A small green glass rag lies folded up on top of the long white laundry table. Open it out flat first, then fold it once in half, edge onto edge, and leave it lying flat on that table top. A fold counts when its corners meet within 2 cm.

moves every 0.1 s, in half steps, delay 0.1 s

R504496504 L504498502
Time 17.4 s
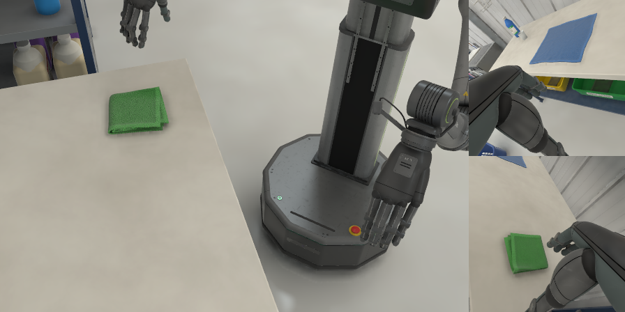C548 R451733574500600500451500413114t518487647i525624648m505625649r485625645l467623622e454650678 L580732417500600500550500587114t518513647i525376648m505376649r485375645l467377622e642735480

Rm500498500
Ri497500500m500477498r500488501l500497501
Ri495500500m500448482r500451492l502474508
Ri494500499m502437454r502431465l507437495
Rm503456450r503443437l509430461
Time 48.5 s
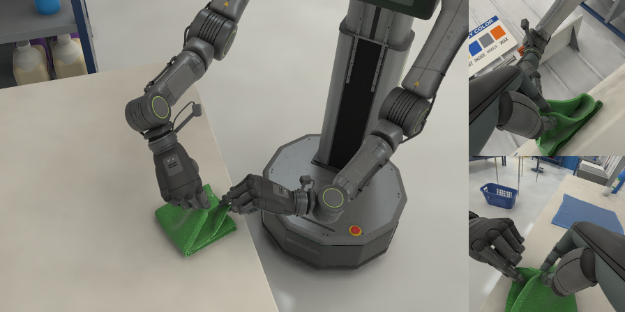C548 R489757443533594507525498403000t511548646i519564648m508554574r488551566l474549561e494712542 L501768449415553493553584492000t518455648i520438650m507446575r488449567l474450561e616746508

R470424487468530505500 L503410474504488492500
R470420485468532507500 L501404470506486492500
R469420483466534509500 L501404468506484492500
R471420479468534511500 L501404464506482492500
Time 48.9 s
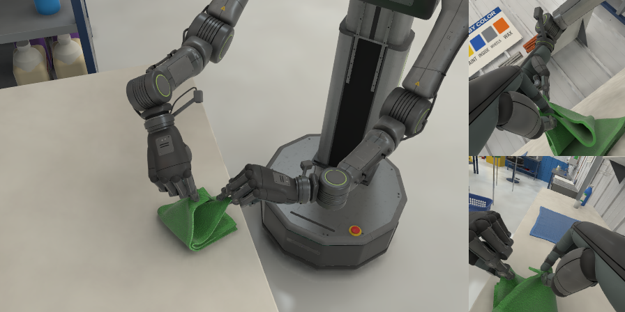C548 R484745440529595485509482402000t511548646i519564648m508554574r488551566l474549561e492720549 L501755444419557489558582498000t518455648i520438650m507446575r488449567l474450561e617747508

R471420475468534513500 L501402462506482492500
R471420469470532515500 L501402460504482492500
R471422465472530515500 L503402456504482494500
R471424459473528517500 L504402452504480494500
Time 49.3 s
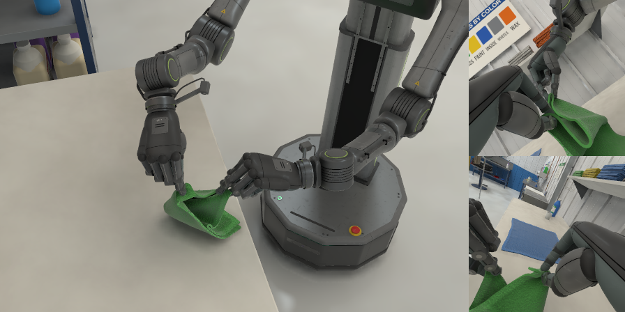C548 R477732434517592464492465407000t511548646i519564648m508554574r488551566l474549561e492724552 L501739437423562483562579507000t518455648i520438650m507446575r488449567l474450561e615745505

R471426457473528519500 L504402448506478496500
R471426453475528519500 L502404446506478496500
R471426453475528519500 L502404446504478496500
R470428451477528519500 L502404448504478496500
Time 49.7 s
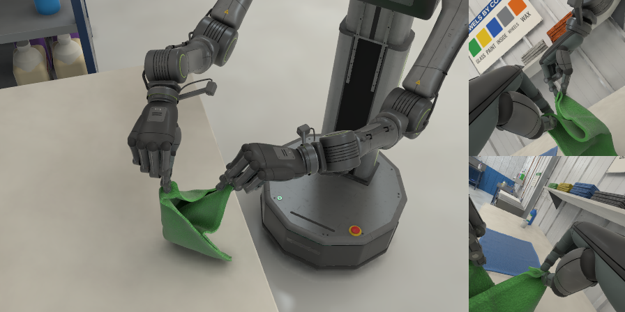C548 R471720426501587450482451415000t511548646i519564648m508554574r488551566l474549561e495723550 L501724428427565477562576517000t517455648i520438649m507446575r488449567l474450561e613739499

R468432451477528521500 L502408448504478496500
R460438451475528519500 L502418450504478498500
R453450452475526519500 L502432452504480498500
R445466454476520515500 L501452458504484496500
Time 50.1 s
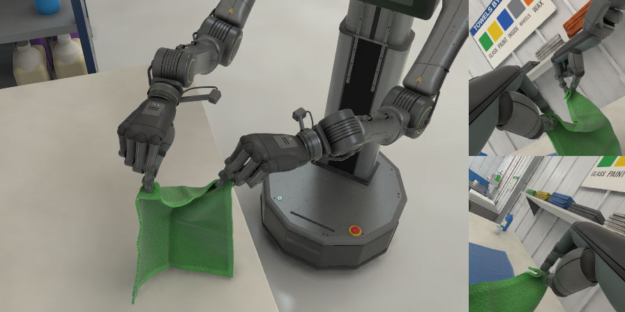C548 R464709417484579440475438425000t511548646i519564648m508554574r488551566l474549561e498719545 L501710419432567470561575526000t517455648i520439649m507446575r488449567l474450561e610732492

R441482460478516513500 L501470464502486496500
R439492464480514511500 L503486472502488496500
R445498470482512509500 L501492478500490496500
R463500481 L502496486
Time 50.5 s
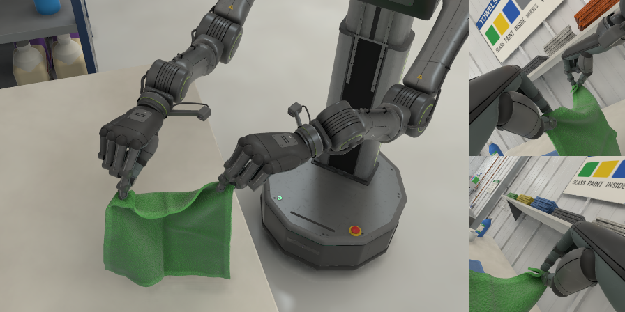C548 R454705409473569433473428436000t511548646i519564648m508554574r488551566l474549561e498714541 L501705412436569467561573533000t517455648i520439649m507446575r488449567l474450561e608726488

R480500493492504504500 L502496494500496498500
hold
hold
hold
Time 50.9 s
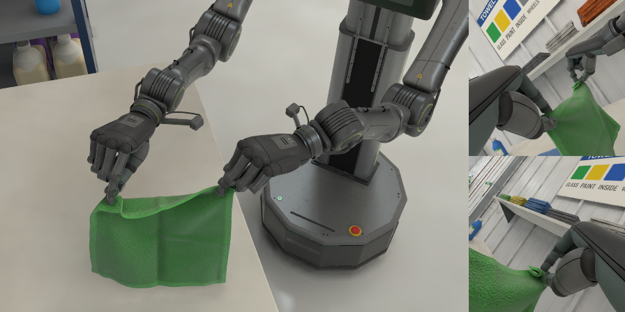C548 R450705407470566431473424440000t511548646i519564648m508554574r488551566l474549561e497711540 L501705411437570465561572534000t517456648i520439649m507446575r488449567l474450561e608725487

R502498502
hold
hold
hold
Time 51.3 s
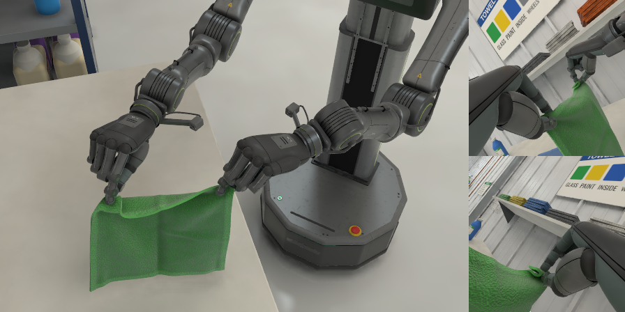C548 R450706407470565431473424440000t511548646i519564648m508554574r488551566l474549561e497711540 L501705411437570465561572534000t517456648i520439649m507446575r488449567l474450561e608725488

hold
hold
hold
hold
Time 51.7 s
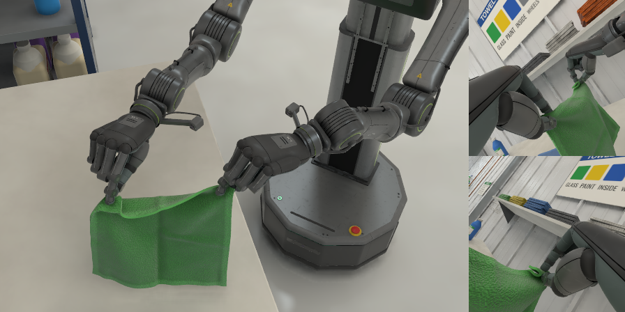C548 R450705407470565431473424440000t511548646i519564648m508554574r488551566l474549561e497711540 L501705411437570465561572534000t517456648i520439649m507446575r488449567l474450561e608725488

hold
hold
hold
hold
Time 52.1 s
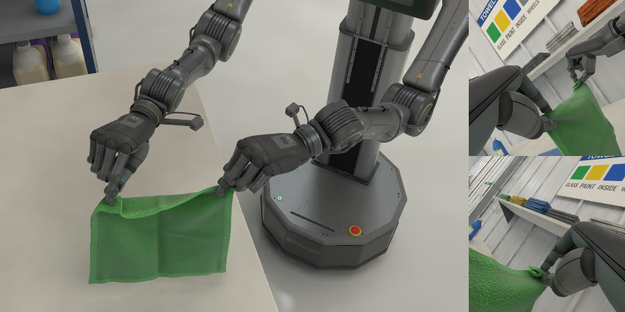C548 R450706407470565431473424440000t511548646i519564648m508554574r488551566l474549561e497711540 L501705411437570465561572534000t517456648i520439649m507446575r488449567l474450561e608725488

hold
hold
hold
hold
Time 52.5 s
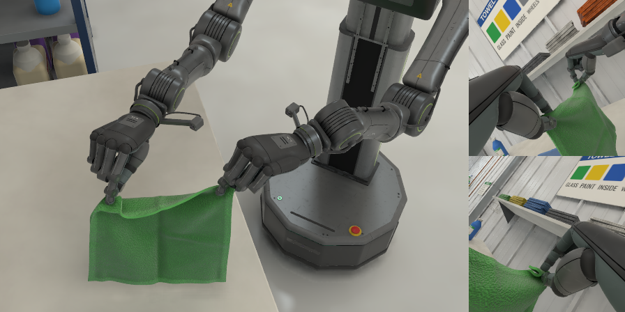C548 R450706407470565431473424440000t511548646i519564648m508554574r488551566l474549561e497711540 L501705411437570465561572534000t517456648i520439649m507446575r488449567l474450561e608725488

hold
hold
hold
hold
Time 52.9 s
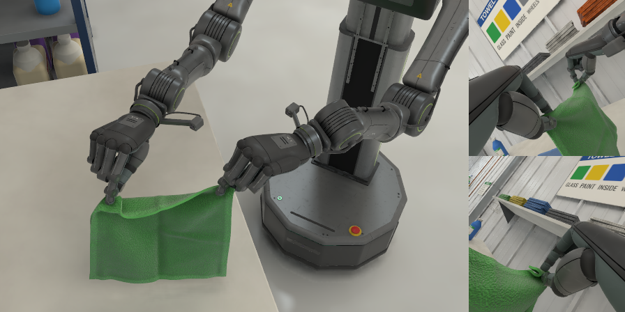C548 R450706407470565431473424440000t511548646i519564648m508554574r488551566l474549561e497711540 L501705411437570465561572534000t517456648i520439649m507446575r488449567l474450561e608725488

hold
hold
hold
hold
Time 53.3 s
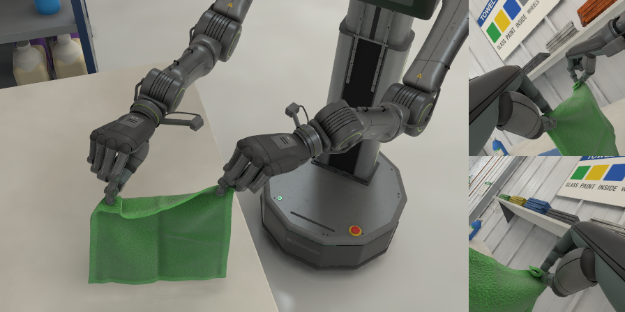C548 R450706407470565431473424440000t511548646i519564648m508554574r488551566l474549561e497711540 L501705411437570465561572534000t517456648i520439649m507446575r488449567l474450561e608725488

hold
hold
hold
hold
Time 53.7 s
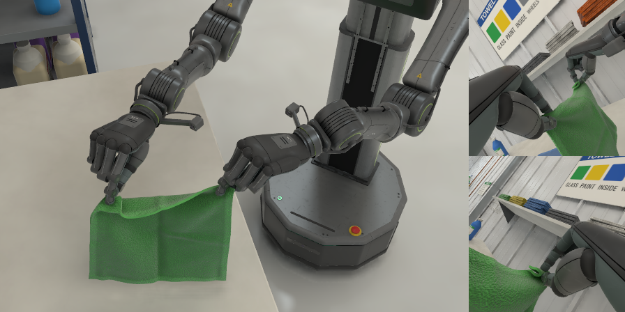C548 R450706407470565431473424440000t511548646i519564648m508554574r488551566l474549561e497711540 L501705411437570465561572534000t517456648i520439649m507446575r488449567l474450561e608725488

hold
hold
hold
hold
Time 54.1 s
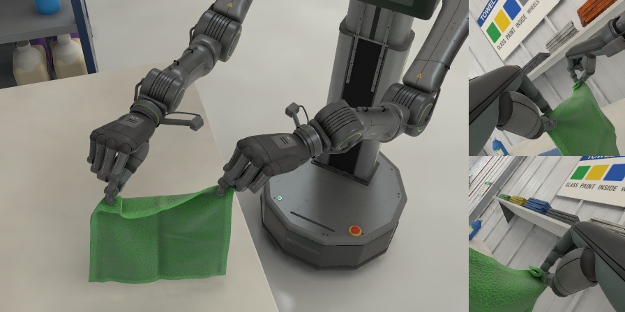C548 R450706407470565431473424440000t511548646i519564648m508554574r488551566l474549561e497711540 L501705411437570465561572534000t517456648i520439649m507446575r488449567l474450561e608725488

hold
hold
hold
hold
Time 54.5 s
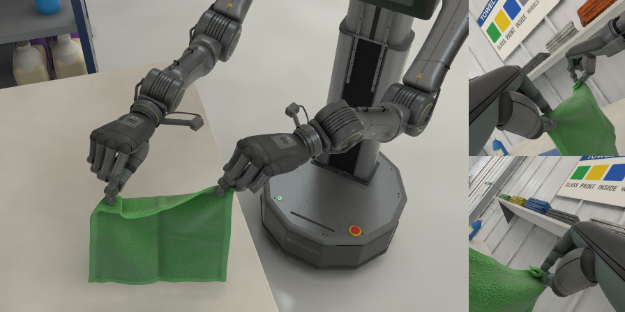C548 R450706407470565431473424440000t511548646i519564648m508554574r488551566l474549561e497711540 L501705411437570465561572534000t517456648i520439649m507446575r488449567l474450561e608725488

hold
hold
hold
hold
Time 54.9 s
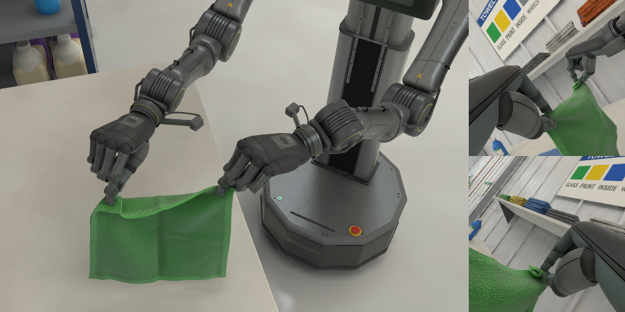C548 R450706407470565431473424440000t511548646i519564648m508554574r488551566l474549561e497711540 L501705411437570465561572534000t517456648i520439649m507446575r488449567l474450561e608725488

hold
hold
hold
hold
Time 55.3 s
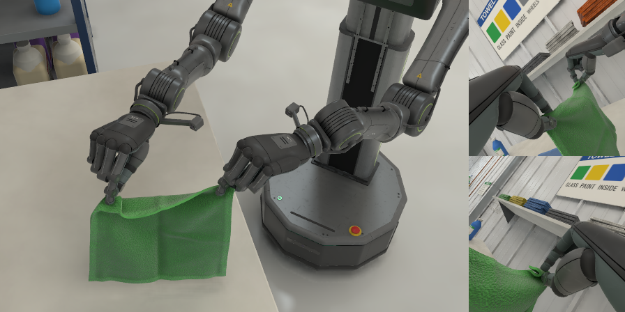C548 R450706407470565431473424440000t511548646i519564648m508554574r488551566l474549561e497711540 L501705411437570465561572534000t517456648i520439649m507446575r488449567l474450561e608725488

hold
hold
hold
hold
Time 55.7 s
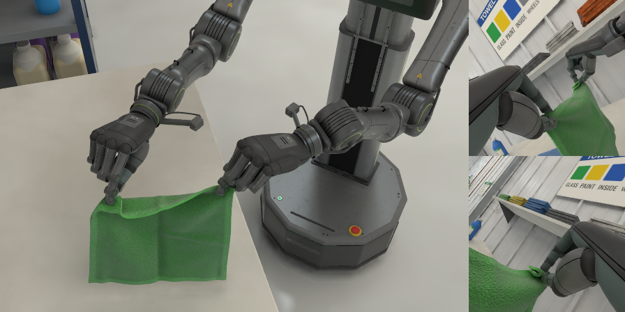C548 R450706407470565431473424440000t511548646i519564648m508554574r488551566l474549561e497711540 L501705411437570465561572534000t517456648i520439649m507446575r488449567l474450561e608725488

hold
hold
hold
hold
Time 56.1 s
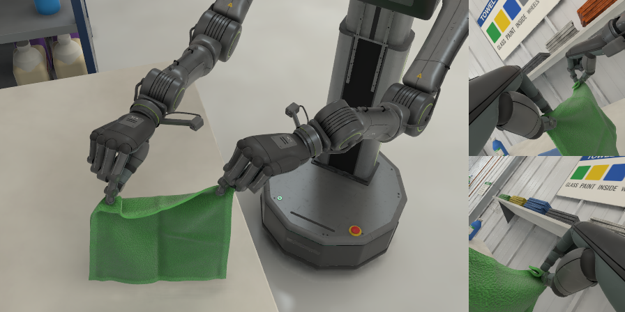C548 R450706407470565431473424440000t511548646i519564648m508554574r488551566l474549561e497711540 L501705411437570465561572534000t517456648i520439649m507446575r488449567l474450561e608725488

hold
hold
R502500506 L502500506500502500500
R489512520 L501514520500506500500
R477528535 L501532538500514500500
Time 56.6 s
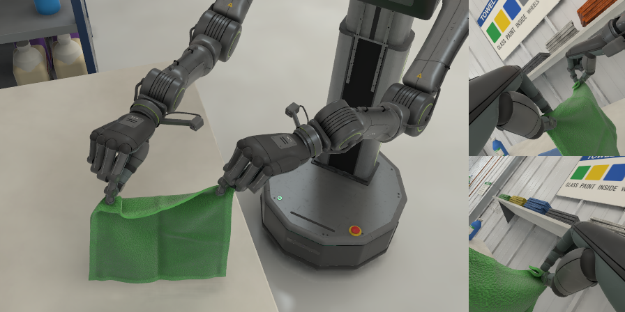C548 R450706407470565431473424440000t511548646i519564648m508554574r488551566l474549561e497711540 L501705411437570465561572534000t517456648i520439649m507446575r488449567l474450561e608725488

R470544551502498500500 L498550554500520500500
R470556561504498500500 L496560564500524500500
R476564569504498498500 L496566570500528498500
R482570573506496498500 L496572574502530498500
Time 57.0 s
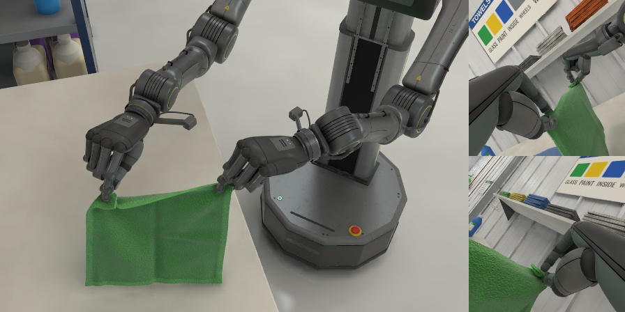C548 R445712414470566431474425439000t511548646i519564648m508554574r488551566l474549561e494717546 L501712418434570471564572528000t517455648i520439649m507446575r488449567l474450561e609730491

R486574578506496498500 L496574576502532496500
R489574580508494498500 L496576576502534496500
R489576580508494496500 L496578576500534496500
R489576580508494496500 L496578578502536496500
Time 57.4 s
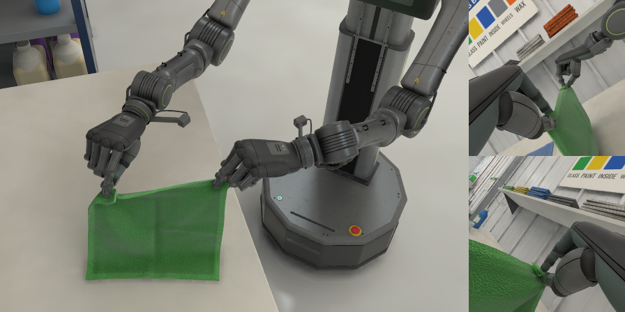C548 R443724426472569433474428436000t511548646i519564648m508554574r488551566l474549561e492728557 L499725431432571483569570517000t517455648i520439649m507446575r488449567l474450561e611736497

R489576580508496496500 L496580578502536494500
R491578580508496496500 L494578578502536494500
R491578582508494498500 L494578578500534494500
R491576582506494498500 L496578578500534494500
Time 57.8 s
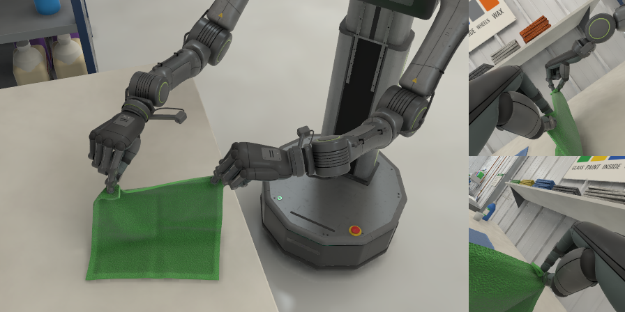C548 R441738439476572436474431432000t511548646i519564648m508554574r488551566l474549561e491737568 L497738444432573497573568503000t518456648i520439649m507446575r488449567l474450561e611739501

R491576582506492498500 L496576578500536494500
R491576582506492498500 L496576578500536494500
R491576582506490498500 L496576578500538494500
R493576582506490498500 L493576580498538492500
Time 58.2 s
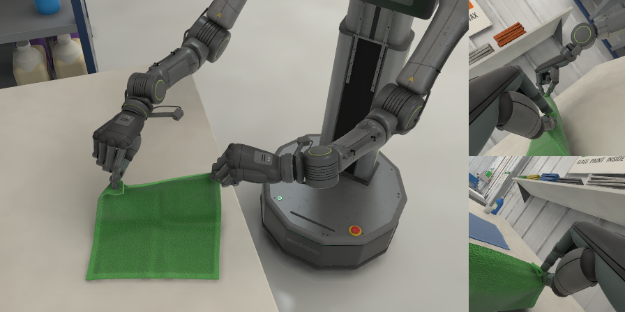C548 R439751453479575437476434429000t511548646i519564648m508554574r488551566l474549561e490744581 L496752457435575509574566489000t518456648i520439649m507446575r488449567l474450561e609740504

R491574584506490498500 L493574580498538492500
R491574584506490498500 L493574580498538492500
R491572580506490498500 L496572578498536492500
R492566576504490498500 L496566574498536494500
